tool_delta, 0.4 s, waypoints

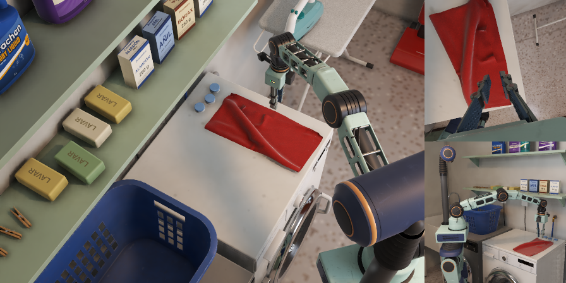R 162 1500 1163, -1 100 -1, 53 1 85, 26. Camera 2478, -4 83 55, 100 4 0

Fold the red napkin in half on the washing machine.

R566493581501526501504
